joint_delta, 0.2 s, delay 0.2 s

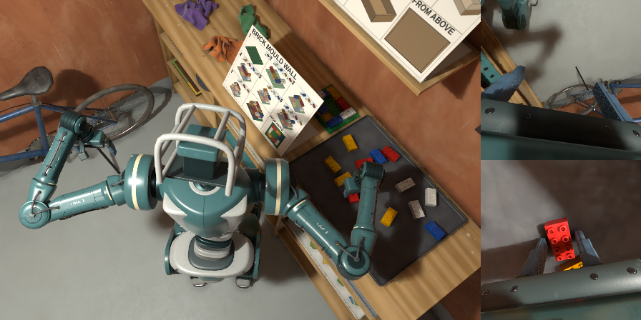R joints 85 143 -84 130 95 -89 -23, 106 -516 25, 1 1 -100, -18 98 0, 45. L joints 90 115 -62 135 110 -109 23, 200 424 117, 0 0 -100, 0 100 0, 110. Torso joints 256. Base. Camera -377 -117 1320, 42 2 -91, 4 -100 0

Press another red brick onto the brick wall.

R500500500500500500500477
